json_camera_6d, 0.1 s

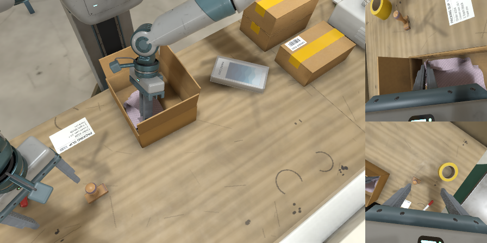R -261 157 565, 2 48 88, -57 72 -39, 100. L -113 7 856, -8 83 55, -53 -51 68, 5. Camera 809, -1 -48 -88
{"right": {"position": [-0.261, 0.157, 0.565], "rotation": [0.818, 0.498, -0.288, -0.575, 0.722, -0.386], "gripper": 0.100}, "left": {"position": [-0.113, 0.007, 0.856], "rotation": [-0.846, 0.234, -0.479, -0.527, -0.506, 0.683], "gripper": 0.005}}

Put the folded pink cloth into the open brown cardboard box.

{"right": {"position": [-0.262, 0.158, 0.565], "rotation": [0.818, 0.498, -0.288, -0.575, 0.721, -0.386], "gripper": 0.100}, "left": {"position": [-0.113, 0.006, 0.856], "rotation": [-0.839, 0.217, -0.499, -0.535, -0.498, 0.683], "gripper": 0.006}}
